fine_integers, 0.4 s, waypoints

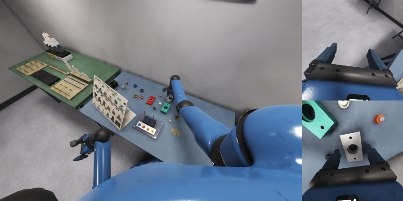R 655 -353 824, 0 0 -100, 97 26 0, 78. L 320 365 952, 0 82 -57, 100 0 0, 94. Base. Camera 101 -17 1597, 58 -14 -80, -24 -97 0
65539,-35267,82446,-19104,-24918,47,7838,32030,36519,95178,-16458,-16457,-8601,9400,0,0,0

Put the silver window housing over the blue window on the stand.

65703,-35313,79651,-19114,-24926,34,3838,32045,36507,95179,-16403,-16522,-8596,9400,-26,-24,0
